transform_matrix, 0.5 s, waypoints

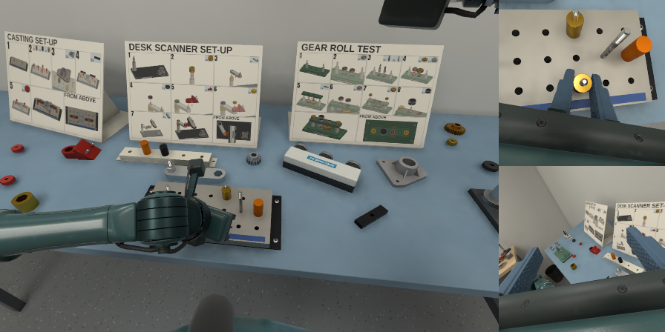R 370 -86 473, 71 70 -7, 68 -70 -22, 110. L 428 15 50, 54 -31 -78, -49 -87 0, 21. Base. Camera 112 -10 480, 73 -9 -67, -12 -99 0
right matrix: 0.207 0.676 0.707 0.370 -0.112 -0.702 0.704 -0.086 0.972 -0.225 -0.070 0.473; gripper: 0.110
left matrix: 0.681 -0.493 0.541 0.428 -0.384 -0.870 -0.309 0.015 0.624 0.003 -0.782 0.050; gripper: 0.021
base: 0.000 0.000 0.000

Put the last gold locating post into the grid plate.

right matrix: 0.206 0.676 0.707 0.370 -0.112 -0.702 0.703 -0.086 0.972 -0.224 -0.069 0.473
left matrix: 0.673 -0.503 0.542 0.428 -0.394 -0.864 -0.313 0.015 0.625 -0.003 -0.780 0.044; gripper: 0.000
